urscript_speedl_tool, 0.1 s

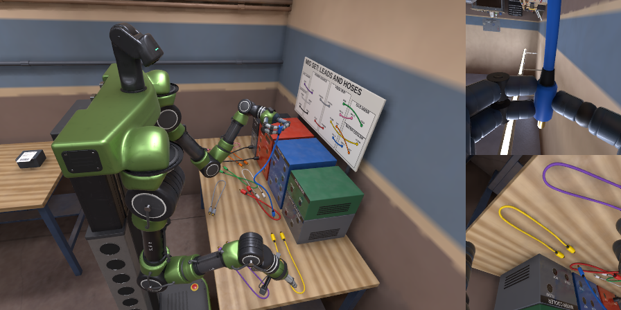R 182 838 483, 17 93 34, -89 0 45, 126, tips 0 -75 145, 12 74 147, -12 74 147. L 222 491 916, 28 7 -96, 96 0 28, 11, tips 0 15 127, 12 -13 130, -12 -13 130. Base. Camera 1061, 2 56 83, 100 -4 0

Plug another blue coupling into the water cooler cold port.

speedl(in_tool([0.000, 0.000, 0.000, 0.00, 0.00, 0.00]), a=5) # right
rq_move(0) # right
set_thumb([0.000, 0.000, 0.000]) # right
set_index([0.000, 0.000, 0.000]) # right
set_middle([0.000, 0.000, 0.000]) # right
speedl(in_tool([0.000, 0.000, 0.000, 0.00, 0.00, 0.00]), a=5) # left
rq_move(255) # left
set_thumb([0.000, 0.000, 0.000]) # left
set_index([0.000, 0.000, 0.000]) # left
set_middle([0.000, 0.000, 0.000]) # left
set_base([0.000, 0.000, 0.00])
